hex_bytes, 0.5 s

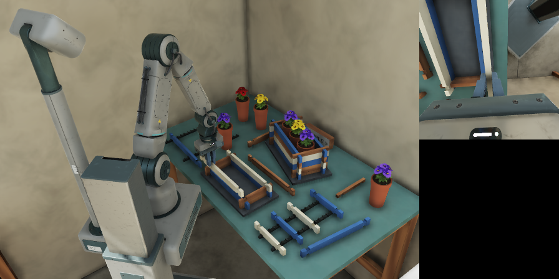R -84 1013 1240, 0 100 0, -84 0 -54, 11. Base. Camera 1913, -5 59 81, 100 9 0

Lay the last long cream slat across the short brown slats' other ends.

86B72F8E37FD80080EEFF800800800
